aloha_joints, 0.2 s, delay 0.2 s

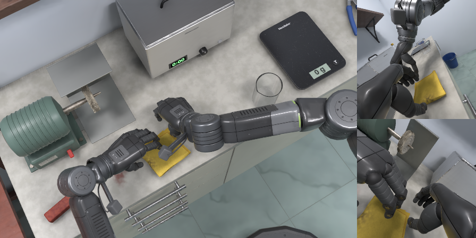R joints 98 -3 -92 68 -127 67 -104, 609 140 41, 11 11 -99, 99 9 13, 37, tips 15 21 125, 21 73 126, 4 73 125, -12 74 122, -27 75 110. L joints 60 39 -27 71 105 -87 -57, 558 226 47, 2 -41 -91, -21 89 -40, 56, tips 15 -12 124, 21 -82 126, 4 -82 126, -13 -83 122, -27 -85 109. Torso joints 237. Camera 244 265 1103, 32 -14 -94, -50 -87 -4
[1.055, 0.680, -0.473, 1.233, 1.837, -1.519, -1.002, 0.58, 0.015, -0.012, 0.124, 0.021, -0.082, 0.126, 0.004, -0.082, 0.126, -0.013, -0.083, 0.122, -0.027, -0.085, 0.109, 1.703, -0.047, -1.607, 1.184, -2.223, 1.175, -1.824, 0.39, 0.015, 0.021, 0.125, 0.021, 0.073, 0.126, 0.004, 0.073, 0.125, -0.012, 0.074, 0.122, -0.027, 0.075, 0.110, 0.237]

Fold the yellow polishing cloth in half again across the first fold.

[1.157, 0.628, -0.523, 1.122, 1.781, -1.558, -1.011, 0.58, 0.014, -0.011, 0.124, 0.021, -0.082, 0.126, 0.004, -0.083, 0.126, -0.013, -0.083, 0.122, -0.027, -0.085, 0.109, 1.625, 0.081, -1.594, 1.314, -2.419, 0.931, -1.684, 0.47, 0.015, 0.016, 0.125, 0.021, 0.077, 0.126, 0.004, 0.078, 0.125, -0.012, 0.078, 0.122, -0.027, 0.080, 0.110, 0.237]
